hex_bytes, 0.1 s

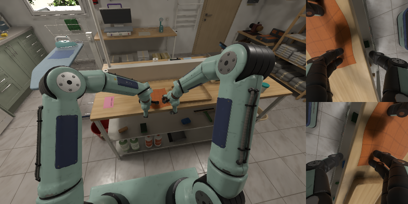R 120 679 601, -13 94 30, -40 -33 86, 80, tips 0 -52 177, 15 55 178, -15 46 178. L -41 680 573, 3 94 33, -9 33 -94, 75, tips 0 46 177, 15 -47 179, -15 -55 178. Camera 1585, 0 72 69, 100 0 0

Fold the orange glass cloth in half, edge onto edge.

8077F27F57D77FF7FF95180080080080080080080080080080980F7FF8228087FD9AB80080080080080E802800800800
